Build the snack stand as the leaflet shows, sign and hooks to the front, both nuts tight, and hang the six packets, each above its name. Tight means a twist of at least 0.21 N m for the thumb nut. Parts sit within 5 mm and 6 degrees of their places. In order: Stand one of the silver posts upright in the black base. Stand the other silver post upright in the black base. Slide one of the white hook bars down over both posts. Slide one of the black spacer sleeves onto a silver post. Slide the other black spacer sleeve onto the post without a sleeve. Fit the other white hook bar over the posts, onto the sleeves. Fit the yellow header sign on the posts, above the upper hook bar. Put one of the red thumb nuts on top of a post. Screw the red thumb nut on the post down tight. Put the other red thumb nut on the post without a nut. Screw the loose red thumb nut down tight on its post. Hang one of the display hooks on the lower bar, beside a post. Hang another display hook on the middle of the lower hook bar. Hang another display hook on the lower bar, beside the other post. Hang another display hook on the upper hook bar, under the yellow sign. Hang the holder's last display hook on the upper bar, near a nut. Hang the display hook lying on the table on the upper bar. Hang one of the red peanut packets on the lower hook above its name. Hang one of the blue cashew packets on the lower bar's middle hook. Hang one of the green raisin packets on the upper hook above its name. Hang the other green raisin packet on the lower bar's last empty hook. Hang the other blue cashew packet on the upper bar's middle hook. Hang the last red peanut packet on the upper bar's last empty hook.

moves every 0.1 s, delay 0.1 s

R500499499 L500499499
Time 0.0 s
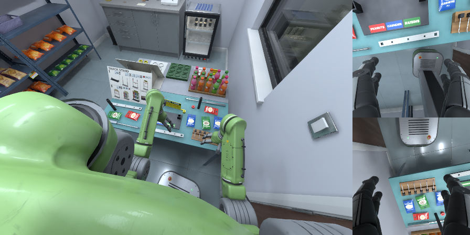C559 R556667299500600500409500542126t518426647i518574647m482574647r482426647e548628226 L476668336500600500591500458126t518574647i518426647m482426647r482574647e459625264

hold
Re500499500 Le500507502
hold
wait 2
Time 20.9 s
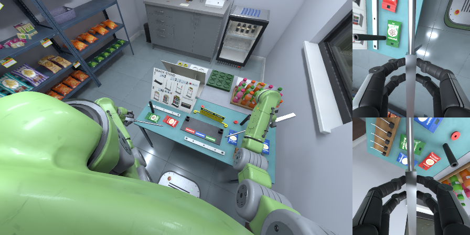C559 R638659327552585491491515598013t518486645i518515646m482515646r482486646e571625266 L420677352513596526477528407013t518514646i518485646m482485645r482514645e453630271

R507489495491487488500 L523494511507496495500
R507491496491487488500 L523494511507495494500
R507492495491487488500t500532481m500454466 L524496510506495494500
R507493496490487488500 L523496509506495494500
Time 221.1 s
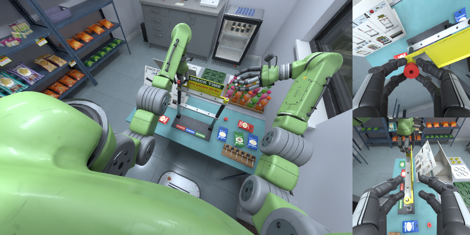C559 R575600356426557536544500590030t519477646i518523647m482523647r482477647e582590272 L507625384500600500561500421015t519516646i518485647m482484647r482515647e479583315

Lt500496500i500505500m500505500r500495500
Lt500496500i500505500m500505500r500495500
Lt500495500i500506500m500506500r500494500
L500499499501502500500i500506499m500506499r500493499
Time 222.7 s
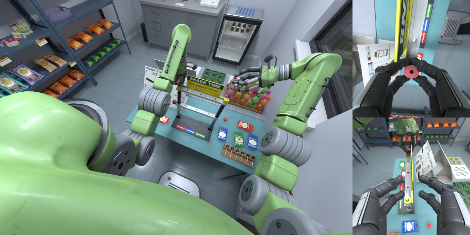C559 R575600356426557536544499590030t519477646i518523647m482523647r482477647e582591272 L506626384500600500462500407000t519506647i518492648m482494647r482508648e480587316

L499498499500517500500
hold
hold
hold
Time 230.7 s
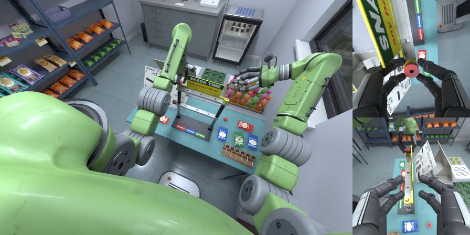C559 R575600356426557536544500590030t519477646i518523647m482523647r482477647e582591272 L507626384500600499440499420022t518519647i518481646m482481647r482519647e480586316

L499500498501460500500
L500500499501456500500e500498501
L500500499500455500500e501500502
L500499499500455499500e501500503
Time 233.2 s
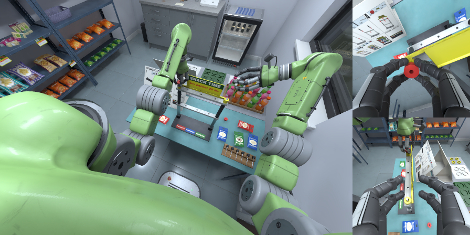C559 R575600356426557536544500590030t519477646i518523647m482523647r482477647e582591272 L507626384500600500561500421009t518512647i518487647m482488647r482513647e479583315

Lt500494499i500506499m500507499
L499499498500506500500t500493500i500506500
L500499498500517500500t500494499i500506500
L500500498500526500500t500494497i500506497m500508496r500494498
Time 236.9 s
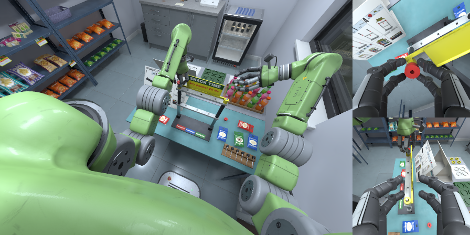C559 R576600356426557536544500590030t519477646i518523647m482523647r482477647e582590272 L507626384500600500558500419021t518519647i518481647m482482647r482519647e479584315

hold
L499499498501500500500
hold
L500499498500500500500
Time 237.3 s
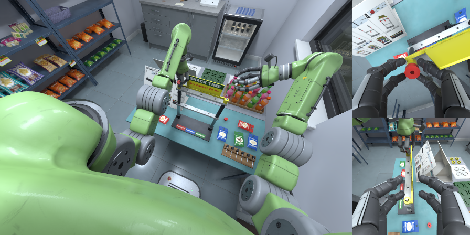C559 R575600356426557536544500590030t519477646i518523647m482523647r482477647e582590272 L507626384500600500562500421022t518519647i518481647m482482647r482519647e479584315

hold
hold
Lt500494500i500505500m500505500r500495500
hold
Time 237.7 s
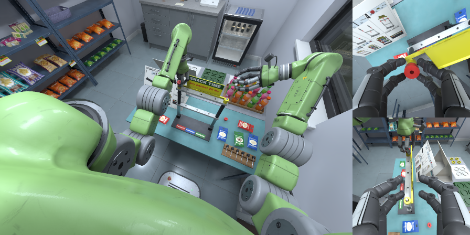C559 R575600356426557536544500590030t519477646i518523647m482523647r482477647e582590272 L507626384500600500562500421022t518519647i518481647m482482647r482519647e479583315

Lt500494500i500505500m500506500r500494500
Lt500494500i500505500m500506500r500494500
Lt500494500i500505500m500506500r500494500
Lt500500499i500505500m500501500r500499500
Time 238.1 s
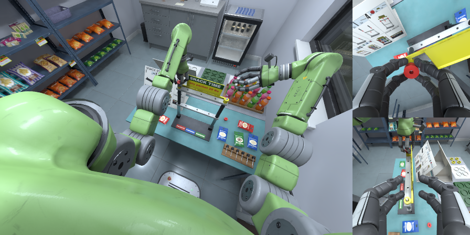C559 R575600356426557536544500590030t519477646i518523647m482523647r482477647e582590272 L507626384500600500562500421009t518512647i518487647m482487647r482514647e479583315

Lt500497499i500502500m500504499r500497499
Lt500493497i500507497m500510496r500491496
L499499499500506500500t500489496i500511495m500514494r500485494
L499499499500518500500t500487495i500515493m500517492r500483493
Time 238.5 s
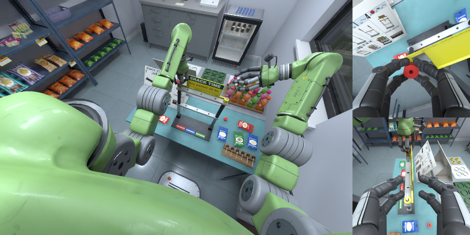C559 R575600356426557536544500590030t519477646i518523647m482523647r482477647e582590272 L507626384500600500561500421005t519510647i518489647m482488647r482512647e479583315

L499499498500527500500t500489495
L499499497500530500500r500484493
L499498498500530499500
L499498498500530499500
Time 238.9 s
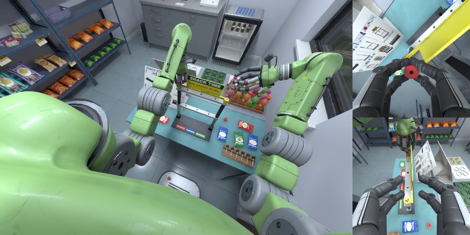C559 R575600356426557536544500590030t519477646i518523647m482523647r482477647e582590272 L506626384500600500527500404000t520505645i518491646m482490647r482511647e479585315

L499498499500529500500e501501502
L499498499500529500500e501499502
L500498499500530500500e501500502
L499498498500530500500e501499502
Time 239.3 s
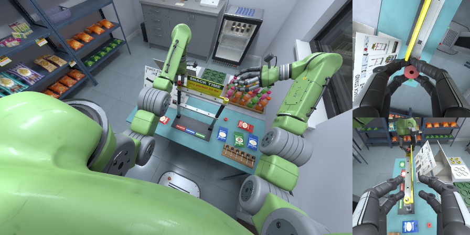C559 R575600356426557536544500590030t519477646i518523647m482523647r482477647e582590272 L506626384500600499484499401000t520505645i518491646m482490647r482511647e479586315

L499498498500530500500e501500502
L499498498500530499500e500499502
L499498498500523499500e500499502
L499498498500511500500e501499502
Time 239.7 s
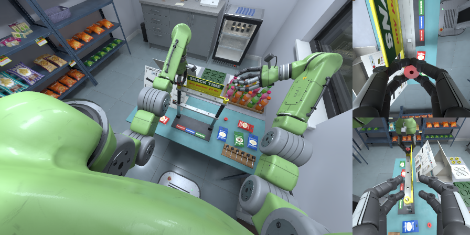C559 R575600356426557536544500590030t519477646i518523647m482523647r482477647e582591272 L506626384500600499444500417000t520505645i518491646m482490647r482511647e479586315

Le501499502
hold
hold
hold
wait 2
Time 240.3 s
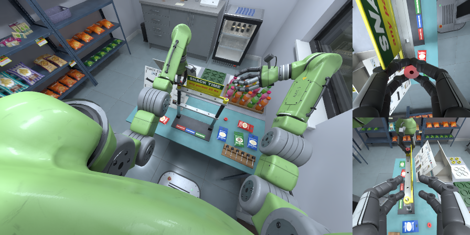C559 R575600356426557536544500590030t519477646i518523647m482523647r482477647e582591272 L506626384500600499440499420000t520505645i518491646m482490647r482511647e479586315

L500497498
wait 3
Lt499496498i500511495m500514494r500486494
Lt499503500i500502498m500505497r500495497
Lt499511501i500493500m500495499r500504499
Lt499513502i500490501m500491500r500507500
Lt499513502i500489502m500490501r500507500
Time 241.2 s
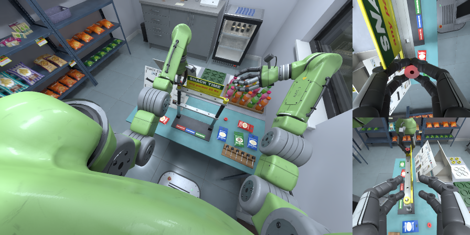C559 R575600356426557536544500590030t519477646i518523647m482523647r482477647e582591272 L507626384500600499440499420002t520508645i518490645m482489646r482513647e479586315

Lt499510501i500494501m500494501r500505500
Lt499502500i500498500m500498500r500502500
hold
L499500499500491500500r500499500
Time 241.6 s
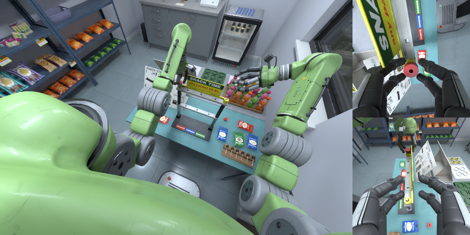C559 R575600356426557536544499590030t519477646i518523647m482523647r482477647e582591272 L507625384500600499440500420025t518522647i518481647m482481647r482520647e479586316

L499500499500473500500t500499500
L499499499500460500500
L499499499501456500500e500496501
L499499499501456500500e501500502
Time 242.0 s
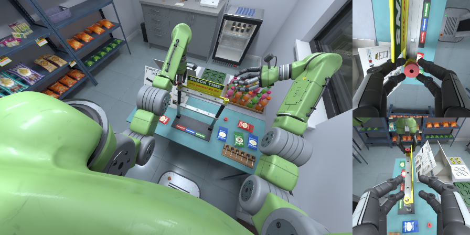C559 R575600356426557536544500590030t519477646i518523647m482523647r482477647e582591272 L506626384500600499469499405022t518520647i518481647m482481646r482519647e479583315

L500499498500456500500e501501502
L500498498500455500500e501500502
L500500498500455500500e501502502
L500499498500465500500e501502502
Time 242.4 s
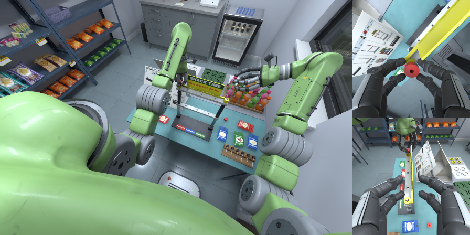C559 R575600356426557536544500590030t519477646i518523647m482523647r482477647e582590272 L507625384500600500533500406022t518519647i518481647m482481646r482519647e479583315

L499499498500483500500
hold
hold
hold
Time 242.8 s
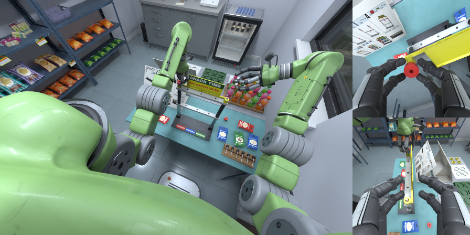C559 R575599356426557536544500590030t519477646i518523647m482523647r482477647e582590272 L507624384500600500561500421022t518519647i518481647m482481646r482519647e479583315

hold
hold
L500500499
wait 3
Lt500494500i500505500m500504500r500495500
L499500499
Lt500494500i500505500m500504500r500495500
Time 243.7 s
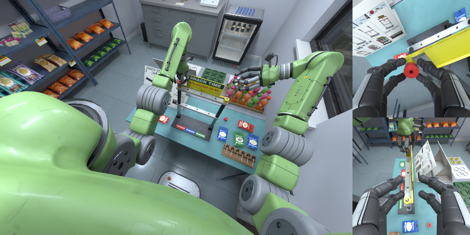C559 R575599356426557536544500590030t519477646i518523647m482523647r482477647e582590272 L507625384500600500561500421017t518516647i518483647m482482646r482517647e479583315

Lt500494500i500505500m500505500r500495500
Lt500494500i500505500r500495500
Lt500494500i500505500m500505500r500499500
Lt500498499i500504498m500503499r500496498
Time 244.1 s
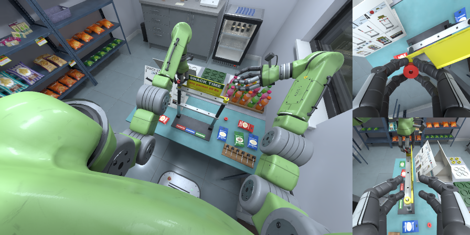C559 R575599356426557536544500590030t519477646i518523647m482523647r482477647e582590272 L507625384500600500561500421006t518510647i518487647m482486647r482513647e479583315

Lt500495497i500509496m500509497r500490496
L499499498500506500500t500491495i500514494m500514494r500484493
L499499499500517500500t500490495i500514494m500515493r500483493
L499498499501526500500t500492496i500510496
L499498499501530499500r500484493
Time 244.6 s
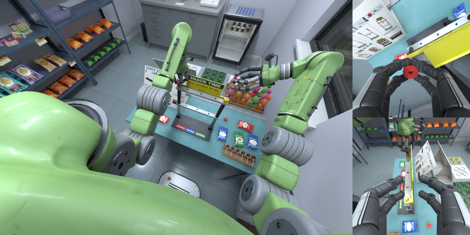C559 R575599356426557536544500590030t519477646i518523647m482523647r482477647e582590272 L507625384500600500552500414000t518507646i518493645m482489646r482512646e479583315

L499498498500530500500t500492497i500512495
L499498498500529500500
L499498498500529500500t499492496e501498502
L499498498500530500500
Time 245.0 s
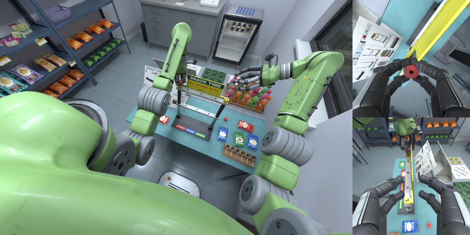C559 R575599356426557536544500590030t519477646i518523647m482523647r482477647e582590272 L507625384500600500511500401000t520506646i518492645m482491645r482509646e479586315

L500498498500530500500
L499498498500529500500
L499498498500529500500
L499498499500529500500
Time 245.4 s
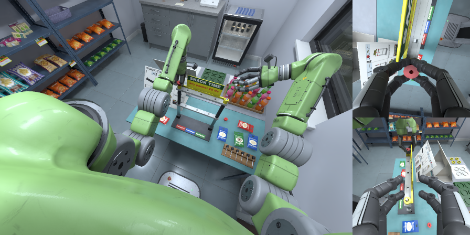C559 R575600356426557536544500590030t519477646i518523647m482523647r482477647e582591272 L506626384500600499468500405000t519506645i518492646m482491645r482509646e479587315

L499498498500523500500
L499498498500512500500
hold
hold
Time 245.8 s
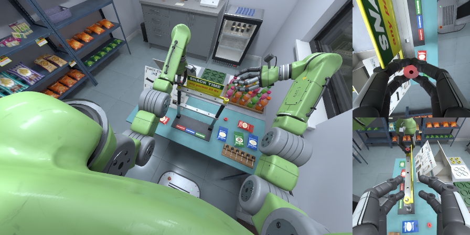C559 R575600356426557536544500590030t519477646i518523647m482523647r482477647e582591272 L506626384500600499440500420000t519506645i518492646m482491645r482509646e479589316

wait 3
L499497498
hold
hold
Lm500512495
Lt499497498i500507496m500507497r500492496
Lt499506500i500497499m500497500r500502499
Lt499512501i500490501m500491501r500509501
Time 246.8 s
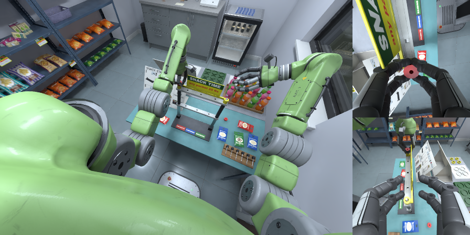C559 R575600356426557536544500590030t519477646i518523647m482523647r482477647e582591272 L506626384500600499440500420000t519506645i518492645m482491645r482509646e479589316

Lt499512501i500488502m500490501r500509501
Lt499510501i500489501m500490501r500509501
Lt500503501i500492501m500493501r500504501
L500500499i500498500m500498500r500501500
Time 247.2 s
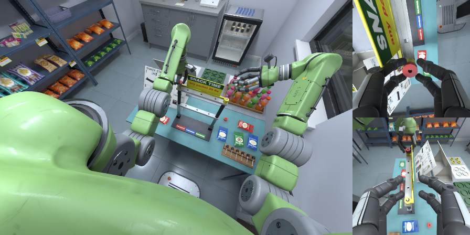C559 R575600356426557536544500590030t519477646i518523647m482523647r482477647e582591272 L506625384500600499440500420022t518519646i518481647m482482646r482518647e479588316

L500500499500497500500t500499500i500501500m500501500
L500499499500482500500i500503500m500502500
L500499498500465500500i500502500
L499499498501457500500
